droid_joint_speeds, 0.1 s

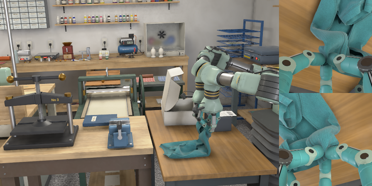R joints 114 18 -103 93 -94 95 12, 485 -24 114, -2 10 -99, -86 -50 -4, 2, tips 0 -11 143, 7 4 142, -7 4 142. L joints 113 25 -102 98 -96 96 11, 480 66 113, -1 -10 -99, 87 -49 4, 2, tips 0 10 143, 8 -4 142, -7 -3 142. Torso joints 261. Base. Camera 848 1256 622, -6 -96 -27, -100 7 -3

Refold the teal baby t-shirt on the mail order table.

[0.00, -0.05, -0.02, -0.17, 0.02, 0.05, -0.14, 0.94, 0.000, 0.000, 0.000, 0.000, 0.000, 0.000, 0.000, 0.000, 0.000, 0.01, -0.04, -0.02, -0.17, 0.01, 0.04, -0.15, 0.93, 0.000, 0.000, 0.000, 0.000, 0.000, 0.000, 0.000, 0.000, 0.000, 0.000, 0.000, 0.000, 0.00]
